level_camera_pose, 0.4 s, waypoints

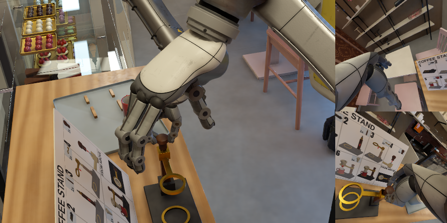R -59 704 882, 0 100 -2, -98 1 19, 21, tips 15 31 134, 25 69 135, 6 69 135, -11 46 60. L -25 394 497, 0 100 0, 83 0 56, 104, tips 9 10 133, 25 -112 135, 7 -113 135, -11 -113 131. Base. Camera 899, -4 58 81, 100 7 0
R485676471500600498402501519021t500500500i500500500m500500500r500500500 L494598374500600500583500556104t500500500i500500500m500500500r500500500 B500500500

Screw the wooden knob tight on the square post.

R486676471500600500453501588007t499515496i499493498m501494498r500499500
